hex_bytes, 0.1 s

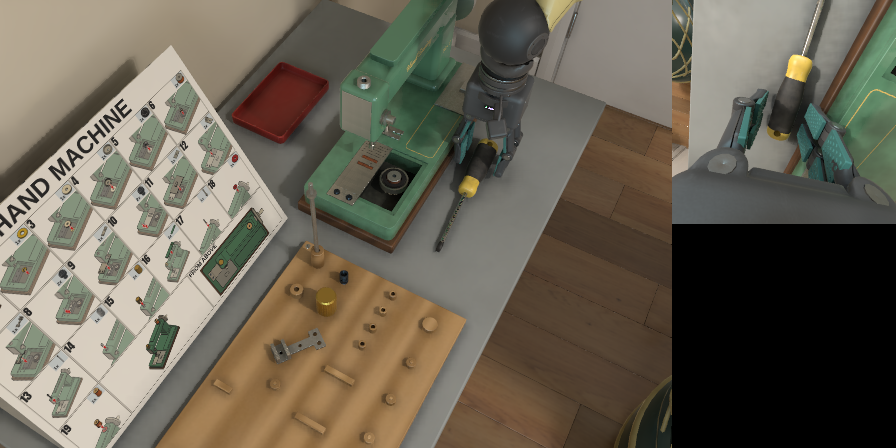R 218 806 694, 0 100 0, -89 1 45, 51. Base. Camera 840, -1 82 57, 100 1 0

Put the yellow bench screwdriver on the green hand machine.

7FA7FF8188008008008B8800800800
